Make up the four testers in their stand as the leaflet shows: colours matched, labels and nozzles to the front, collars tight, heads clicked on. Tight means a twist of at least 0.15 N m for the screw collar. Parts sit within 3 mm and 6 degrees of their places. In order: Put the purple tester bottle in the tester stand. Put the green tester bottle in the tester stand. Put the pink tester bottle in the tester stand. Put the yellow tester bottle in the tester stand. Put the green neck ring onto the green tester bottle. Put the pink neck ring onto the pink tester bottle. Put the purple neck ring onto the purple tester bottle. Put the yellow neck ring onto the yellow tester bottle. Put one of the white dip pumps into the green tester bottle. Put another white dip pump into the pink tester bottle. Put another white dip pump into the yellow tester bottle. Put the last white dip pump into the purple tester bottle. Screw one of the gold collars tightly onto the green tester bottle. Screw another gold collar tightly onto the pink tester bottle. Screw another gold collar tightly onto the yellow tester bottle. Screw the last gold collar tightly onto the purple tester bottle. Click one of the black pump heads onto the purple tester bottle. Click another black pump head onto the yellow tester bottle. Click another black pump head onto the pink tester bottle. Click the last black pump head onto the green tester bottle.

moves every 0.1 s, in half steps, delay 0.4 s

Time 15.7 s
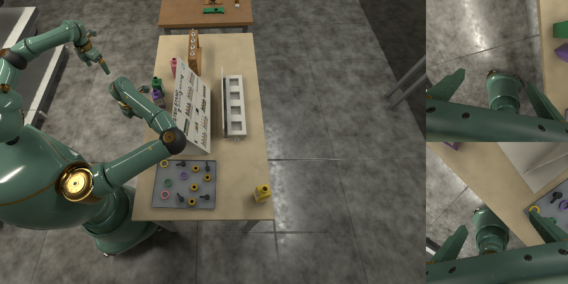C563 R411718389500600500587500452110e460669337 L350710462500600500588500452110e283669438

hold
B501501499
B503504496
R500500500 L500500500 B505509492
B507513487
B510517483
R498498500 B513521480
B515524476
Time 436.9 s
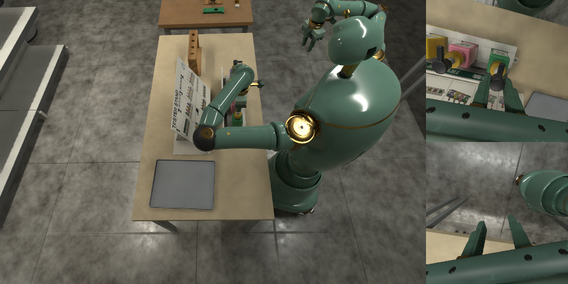C563 R616715495500600500540500408040e686677502 L522720405500600502500502400023e488670340

hold
hold
hold
L502498500
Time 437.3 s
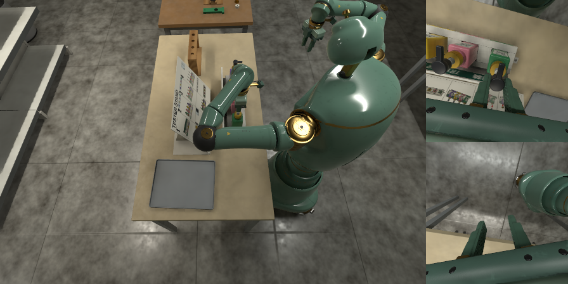C563 R616715495500600500540500408040e686677502 L522721405500600502500502400023e488670340

L502500500
L502502500
L502502498500502500500
L502504498
L502506500
L502506500
L500504498
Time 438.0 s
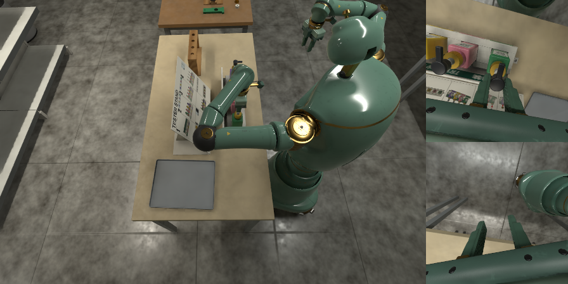C563 R616715495500600500540500408040e686677502 L522721405500600502500502400023e488670340

L500504498
hold
hold
hold
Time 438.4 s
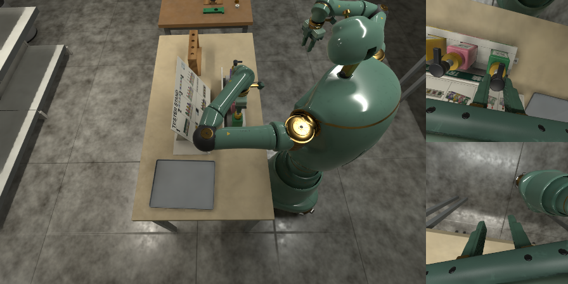C563 R616715495500600500540500408040e686677502 L523722405500600502499502400023e488671340

L500502500500500500490
hold
L500506498
L500508498
L500508498
L500510498
L500512500
L500512500
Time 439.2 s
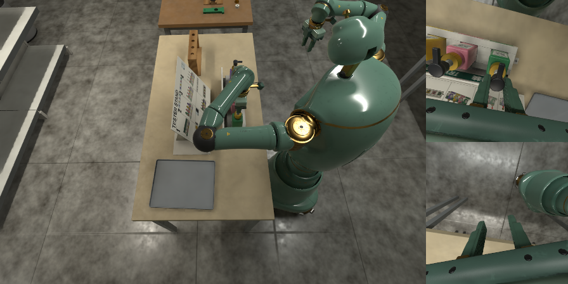C563 R616715495500600500540500408040e686677502 L523723405500600502499502400023e488671340

L500512500
L500512500
L500514500
L500516500
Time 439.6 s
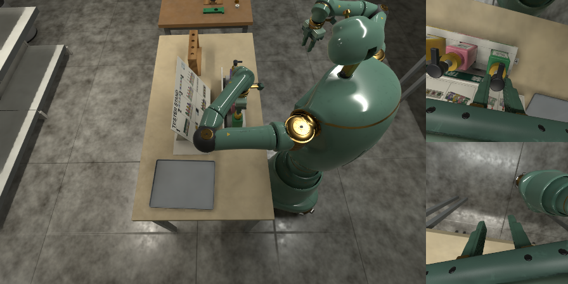C563 R616715495500600500540500408040e686677502 L523723405500600503499503400023e488672340

L500518500
L500520500
hold
L500522498
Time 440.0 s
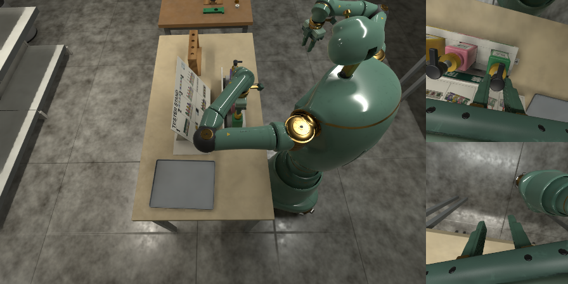C563 R616715495500600500540500408040e686677502 L523724405499600503499503400023e488672340

hold
L500522500
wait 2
L500520498
L500518498
L500514498
L500510500
L500506500
L500500500
L500496498
L500494498
